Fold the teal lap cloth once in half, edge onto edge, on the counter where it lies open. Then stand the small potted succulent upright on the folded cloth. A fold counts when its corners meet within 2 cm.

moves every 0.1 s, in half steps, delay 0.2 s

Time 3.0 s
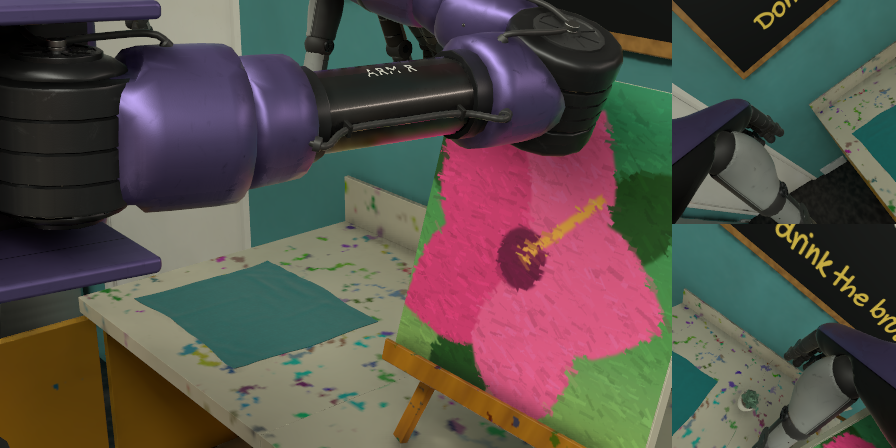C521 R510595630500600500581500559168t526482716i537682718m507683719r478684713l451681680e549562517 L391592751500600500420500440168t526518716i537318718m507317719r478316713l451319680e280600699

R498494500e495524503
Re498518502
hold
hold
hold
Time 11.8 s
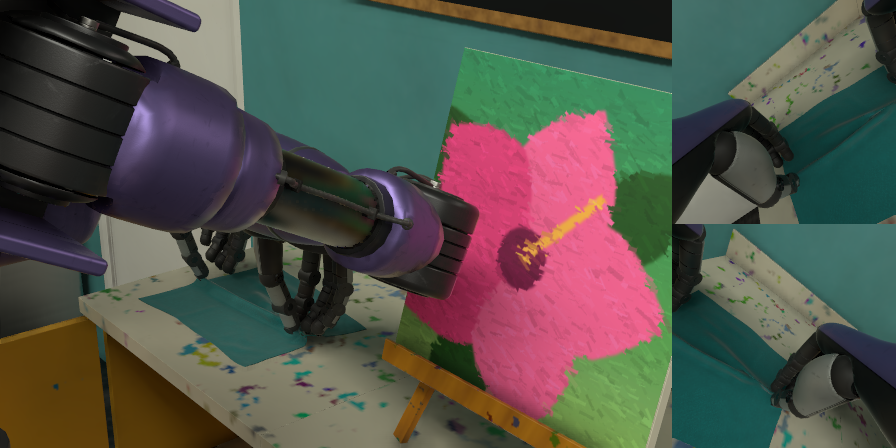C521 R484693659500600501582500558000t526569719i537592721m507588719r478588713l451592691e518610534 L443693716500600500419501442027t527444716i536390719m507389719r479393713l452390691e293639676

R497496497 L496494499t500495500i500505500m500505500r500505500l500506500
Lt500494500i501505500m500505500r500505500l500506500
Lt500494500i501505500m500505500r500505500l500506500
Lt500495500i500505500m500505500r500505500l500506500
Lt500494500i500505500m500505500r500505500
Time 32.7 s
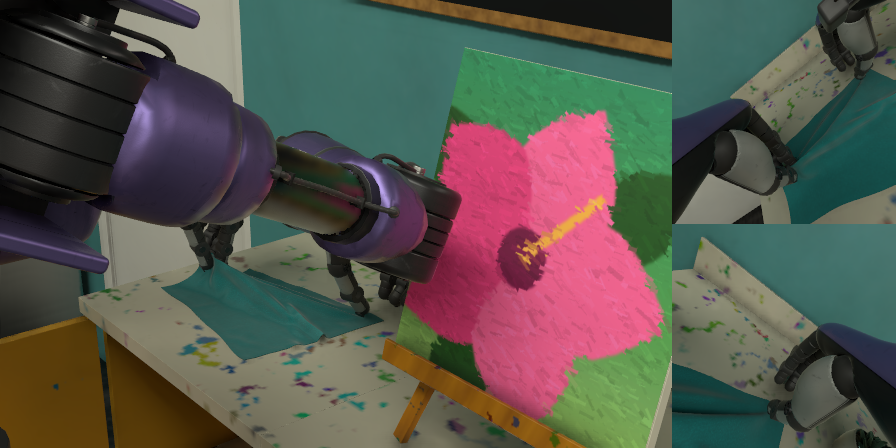C521 R516698684512599509580485558033t526552718i537612720m507611720r478612713l452616691e513608539 L443690715500600500419500442000t526432718i537409721m507412719r478412713l452409691e294638677

hold
R509504504t500498501i500502500m500502500r500502500l500502500 L505498505
R518504510 L512498509
R522504513t500497500m500502500 L514500511
R518504510 L510500508
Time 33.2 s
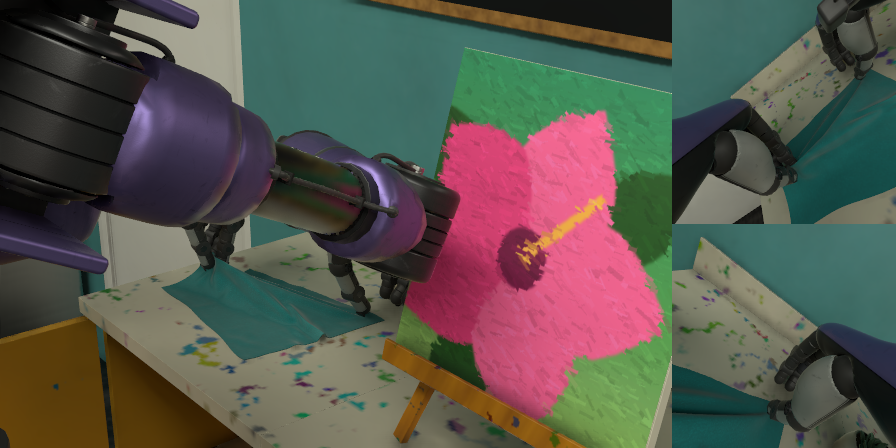C521 R518698685512599509580485558037t526550718i537613720m507613720r478614713l452618691e513608540 L445690716500600500419500442000t526432718i537409721m507412719r478412713l452409691e296639678

R512500503 L505498503
R501490496
R486474489t500501500
R470458479
R451460464497500503500t500501500e510490500
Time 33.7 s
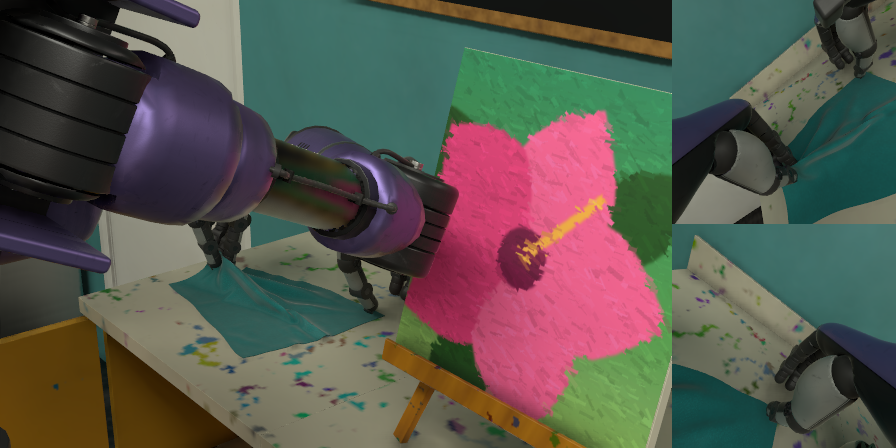C521 R519696686512599509580485558039t526549718i537613720m507614720r478614713l452618691e513607540 L447690717500600500419500442000t526432718i537409721m507412719r478412713l452409691e298639678

R435472452492500508500e508492500
R422486445487500511500e498504500
R417496442485500513500e492512498
R413504439485498513500e490514500
R415512440485498513500e488516499
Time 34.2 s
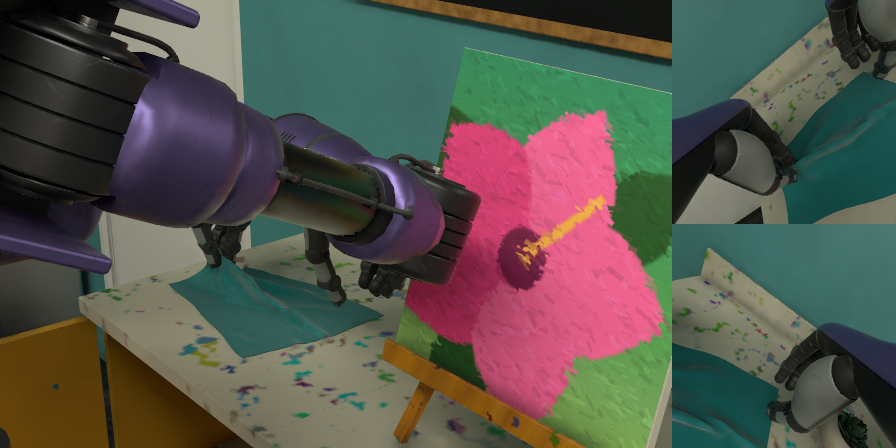C521 R502689673506600507581491558038t527550718i537614720m507614720r478615713l452618691e518609535 L447690717500600500419500442000t526432718i537409721m507412719r478412713l452409691e298639678

R429522449e484520500
R451530464e483520502
R470534479e485516505
R486530491
R495520497495500503500
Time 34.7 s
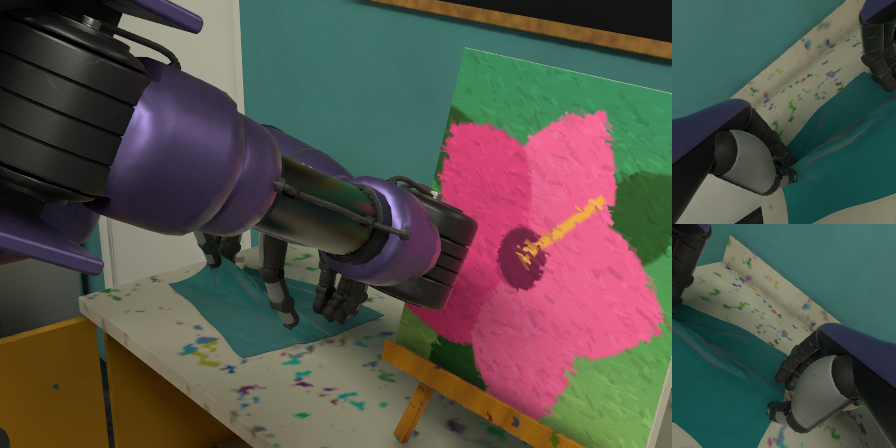C521 R486695661501600502581498558038t527550718i537614720m507614720r478614713l452618691e516614532 L447690717500600500419500442000t526432718i537409721m507412719r478412713l452409691e298639678

R498514498
R498510498
R497508497
R497504497
hold
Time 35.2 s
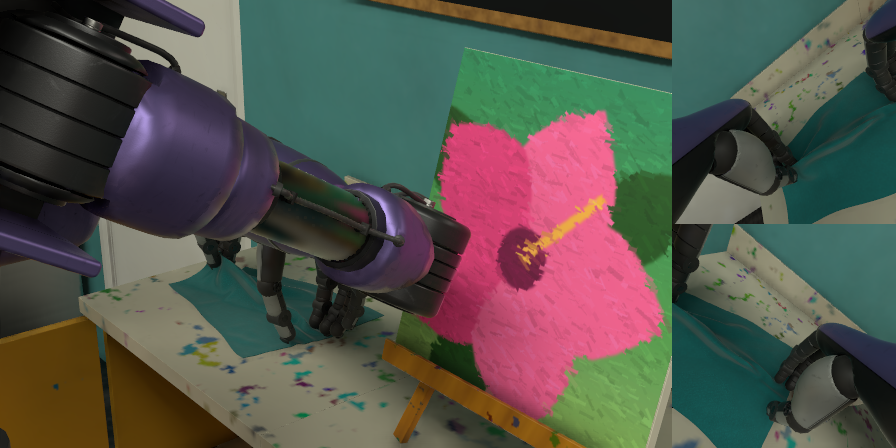C521 R486699661500600500581500558038t526550718i537613720m507614719r478614713l452618691e515616533 L447690717500600500419500442000t526432718i537409721m507412719r478412713l452409691e298639678

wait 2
Rt500506500i500494500m500495500r500495500l500495500
hold
Rt500506500i500494500m500494500r500495500l500495500
Rt500505500i500494500m500494500r500495500l500495500
Rt500505500i500494500m500495500r500495500l500495500
Rt500506500i500494500m500494500r500495500l500495500
Rt500506500i500494500m500494500r500495500l500495500
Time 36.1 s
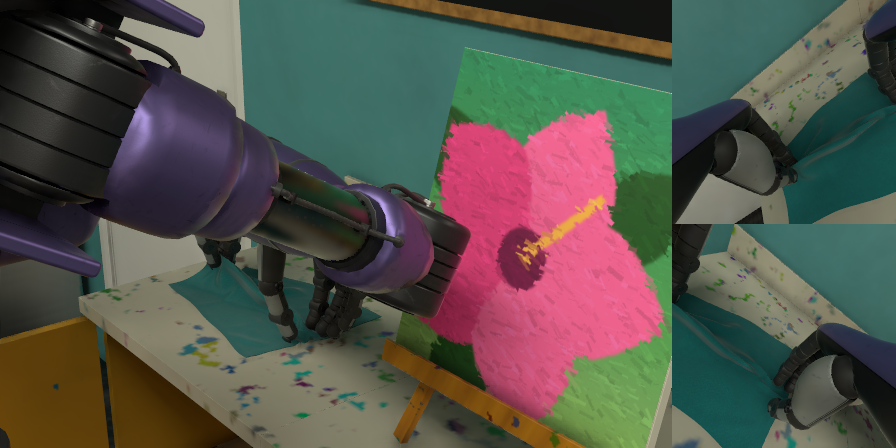C521 R485699661500600500581500558023t526556718i537605720m507605720r478607713l452610691e515616533 L447690717500600500419500442000t526432718i537409721m507412719r478412713l452409691e298639678

Rt500506500i500494500m500494500r500495500l500495500
Rt500507499i500493499m500494499r500495500l500495500
R498504498t500507499i500493499m500494499r500495500l500495500
Rt500507499i500494500m500495500r500495500l500495500
Ri500496500m500496500r500495500l500495500
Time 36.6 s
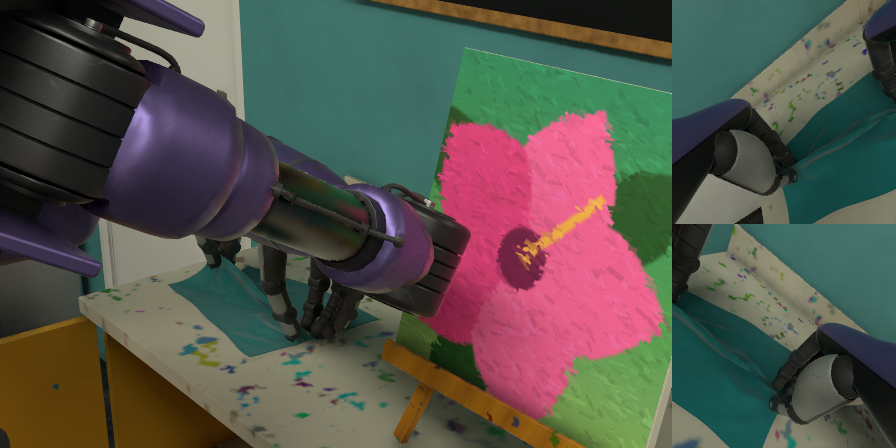C521 R485699661499600500581501558005t526564718i537595719m507596719r478599713l452602691e515616533 L447690717500600500419500442000t526432718i537409721m507412719r478412713l452409691e298639678

Rt500505500i500495500m500496500r500495500l500495500
Rt500505500m500495500r500495500l500495500
Rt500503499i500497499m500499500r500495500l500495500
Rt501508498i500493498m500498500
Rt501512496i499491497m500497498
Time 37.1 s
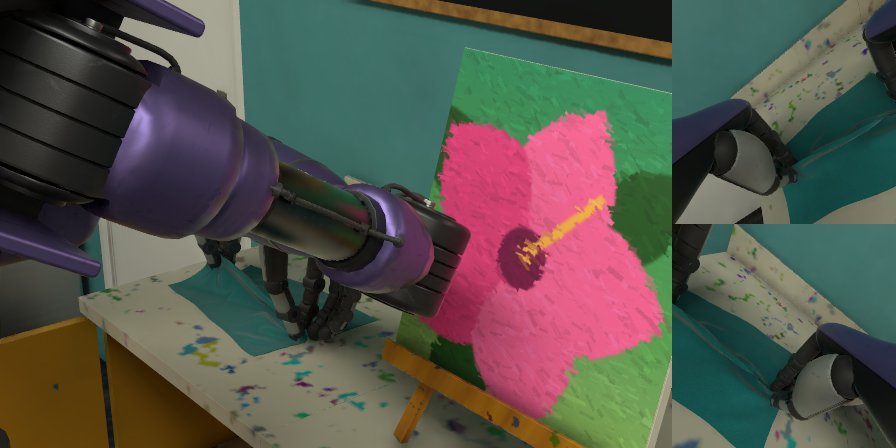C521 R485699661500600500581500558000t526568719i537591721m507589719r478591713l452594691e515616533 L447690717500600500419500442000t526432718i537409721m507412719r478412713l452409691e298639678

Rt501512497m500497499
Ri499492497
hold
hold
hold
hold
